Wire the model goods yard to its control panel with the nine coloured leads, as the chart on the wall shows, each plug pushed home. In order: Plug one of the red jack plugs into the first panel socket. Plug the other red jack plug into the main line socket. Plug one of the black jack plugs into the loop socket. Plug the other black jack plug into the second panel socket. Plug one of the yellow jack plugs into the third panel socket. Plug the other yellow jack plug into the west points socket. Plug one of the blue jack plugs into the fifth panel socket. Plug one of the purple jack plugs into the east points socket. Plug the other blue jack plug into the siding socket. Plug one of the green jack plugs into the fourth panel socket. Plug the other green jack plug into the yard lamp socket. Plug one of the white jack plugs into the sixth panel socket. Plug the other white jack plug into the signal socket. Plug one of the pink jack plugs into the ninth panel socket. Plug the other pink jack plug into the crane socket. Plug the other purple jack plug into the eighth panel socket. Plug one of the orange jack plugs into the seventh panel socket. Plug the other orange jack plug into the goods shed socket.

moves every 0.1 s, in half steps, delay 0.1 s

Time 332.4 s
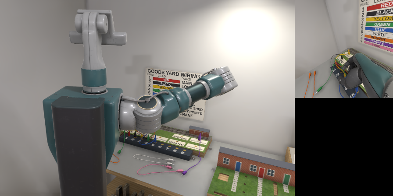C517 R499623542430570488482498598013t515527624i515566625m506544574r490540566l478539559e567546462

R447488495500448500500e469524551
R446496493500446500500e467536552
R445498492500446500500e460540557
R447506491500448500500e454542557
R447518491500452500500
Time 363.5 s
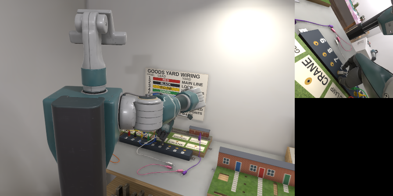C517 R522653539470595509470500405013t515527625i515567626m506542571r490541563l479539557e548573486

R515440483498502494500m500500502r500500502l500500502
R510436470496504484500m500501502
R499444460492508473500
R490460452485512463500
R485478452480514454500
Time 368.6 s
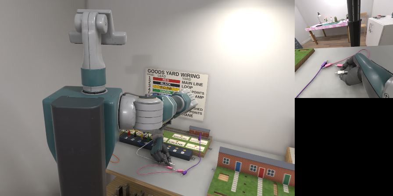C517 R528664501558571459442500418000t515537624i518559626m507543569r491540561l479540555e539577491

Rt500490501i498509500m500500502r499500504l500500504
Rt499491501m500500502l500500502
Ri498501501
Rt498495500i499500500
R497494499t498497500
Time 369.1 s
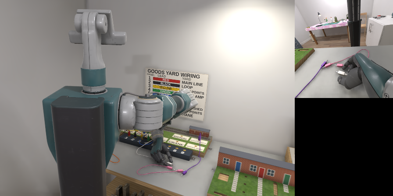C517 R528664501558571459443500418015t516525624i515567626m507543574r490540566l478539560e539578491

R496486501t498499500i499500500
R490474506t499504499i500496499
R480466510t501513497i502489497m500500498r500500498l501501498
R477470511t501503500i500501500m499500500r501500500l501500500
R480480508t501504499i501496499m500500499r500500499l500500499
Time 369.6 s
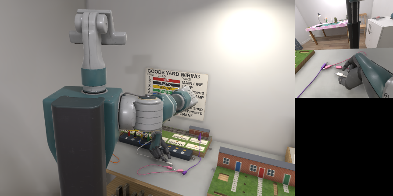C517 R525658503558571460443500418006t515531623i516560624m507543573r490540565l479539559e539575491

R489490504t500496502i499506502m500500501r500500501l500500501
hold
Rt500497501
hold
hold
R505506491500502500500
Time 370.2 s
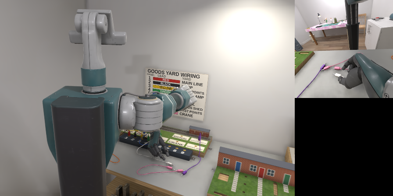C517 R523657504558571459443500418012t515527624i515566626m506543574r490540566l479539559e538574492

R514516486500506500500
R519524484500508500500
R518526485500506500500
R509522490
R500514496
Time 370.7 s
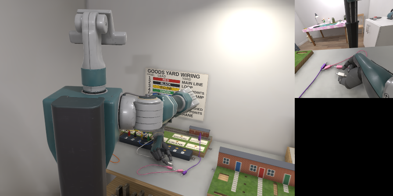C517 R527662501556571456439500421012t515527624i515566626m506543574r490540566l479539559e541576490

R497506497
hold
hold
hold
R499502498t500505500i500494500
hold
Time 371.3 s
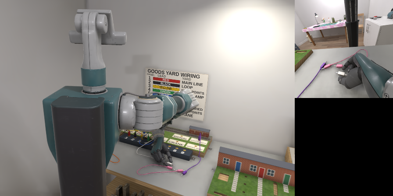C517 R527663501556571457439500421012t515527624i515566626m506543574r490540566l479539559e540578490

Rt500505500i501494500
R497500499t500504500i501494500
Rt500504500i501494500
Rt499504500i500494500
Rt499504499i500494498
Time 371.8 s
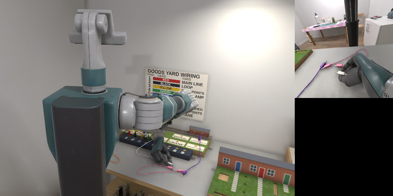C517 R527664501556571457439500421002t516533625i516557626m506543574r490540566l479539559e540578490

Rt500512496i502487495m500500498r500500498l500500498
Rt501520492i504480491m500500497r500500497
Rt501516494i503486494m500500497l501500497
Rt500510497i502491497m500500497r500500497
Rt500509497m500500497r500500497l501501498
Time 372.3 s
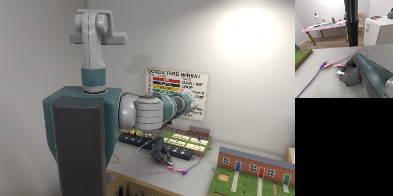C517 R527664501556571457439500421000t516534624i517556626m506543571r490540563l479539557e540578490

Rm500500497l501501498
Ri501490496m500500497r500500497l500500498
Rm500500497l500500498
R499498498t500510497i501489496m500500497r500501497l500500498
R499490498t500512496i501487495m500500497l500501498
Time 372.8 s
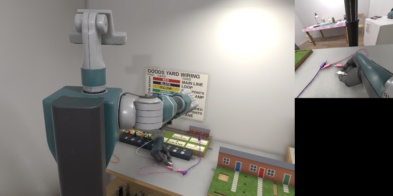C517 R527664501556571457439500421001t516534624i517556626m507543566r490540559l479540553e540578490

R500478500503502501500t501512496r500501498l500501498
R504454509507506506500i502487495m500501498r500501498
R508434520511510513500l500501499
R517414532520516522500t502513496i503486495m500501499r499501499
R522406541526520528500t501512496i502487495r499502499
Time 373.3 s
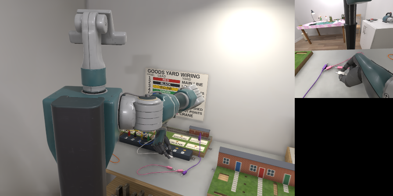C517 R529653504548577459435500424001t516534624i516556626m507545563r490542556l478541551e545572488

R527410547529522530500t501513496i502486495
R528424554531522529500t502516495i503483493
R528446560535524529500t501513496i502486495
R527468564538524530500t501512496i501487495
R532486565539524528500t502513496i501486494
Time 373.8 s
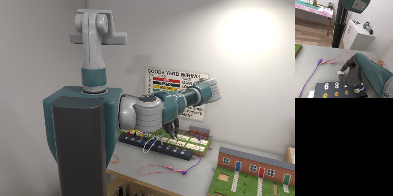C517 R535634520517596478420500440001t516535624i517556626m507545563r490543556l478542551e560561476

R532496565542524524500
R534502564544526524500t502516495i503483493
R533502562546526523500t502519493i503481492e519514473
R531502563547524520500t503522492i504478490
R528500566548524518500t503524490i504476488
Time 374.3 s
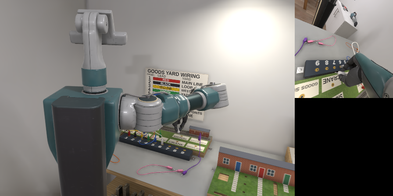C517 R544634539493598516408500460001t516535624i517556625m507545563r490543556l478542551e566564468

R528502566549526515500t504526489i505473487
R528508566548526513500
R524522561547524511500
R519540553544522508500
R514554535536518505500
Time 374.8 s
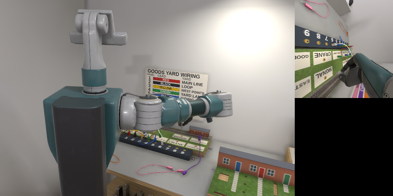C517 R551637559489581558402500482000t516535624i516556625m507545563r490543556l478542551e570571462

R508558520525512503500
R503544507513506501500
R496526501506502500500t503523491i505476489
R495512498t502515495i503484494m500501499
Rt501511496i502488495
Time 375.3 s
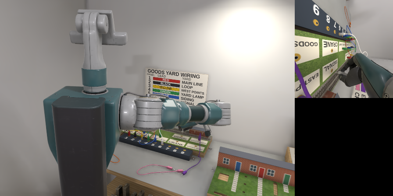C517 R554647564492571570401500489000t516535624i516556626m507545563r490543556l478542551e569580461

hold
Ri502487495
Rm500499500
hold
hold
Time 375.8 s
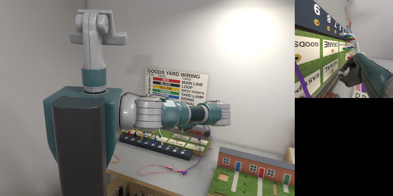C517 R554648564492571570401500489001t516534624i516556625m507545562r490543556l478542551e569580461

hold
hold
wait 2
R494504496504500499500t501511497i502488496
R491512495507500497500t501510497i502489496
R491514495
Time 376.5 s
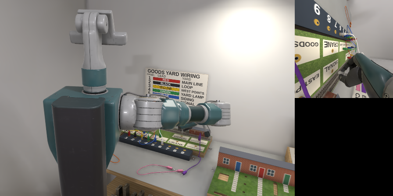C517 R553648564493570571401500489001t516534624i516556626m507545562r490543556l478542551e569581461

R495510498i502490496
R497506499t501510497
R497504499i501490497
Rt501509498
R495500498
